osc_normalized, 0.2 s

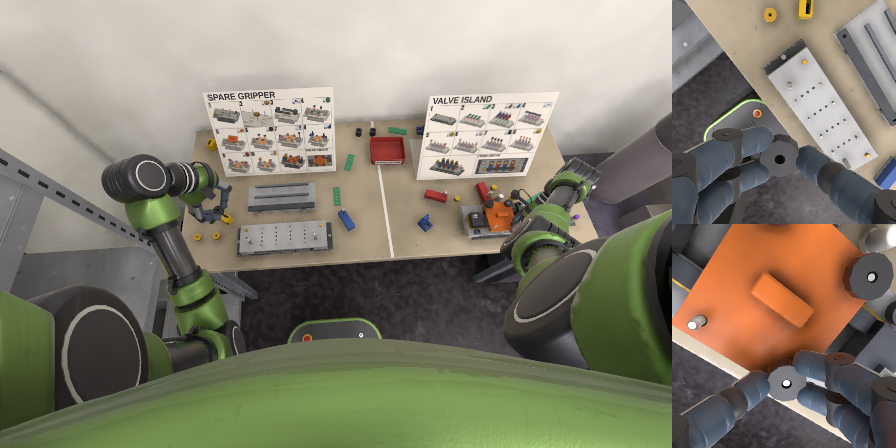R 423 -614 91, 7 -8 -99, 67 -74 11, 14, tips 0 -17 144, 12 14 146, -12 15 147. L 428 258 322, 0 0 -100, 75 -66 0, 14, tips 0 16 145, 12 -15 147, -12 -15 146. Base. Head -4 67. Camera 92 -6 965, 39 -3 -92, -7 -100 0

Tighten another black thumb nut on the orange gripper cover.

[0.004, 0.002, 0.000, -0.003, 0.005, -0.596, 1.00, 0.000, 0.000, 0.000, 0.000, 0.000, 0.000, 0.000, 0.000, 0.000, 0.000, 0.000, 0.000, 0.000, 0.000, 0.000, 1.00, 0.000, 0.000, 0.000, 0.000, 0.000, 0.000, 0.000, 0.000, 0.000, 0.000, 0.000, 0.000, 0.000, 0.000]
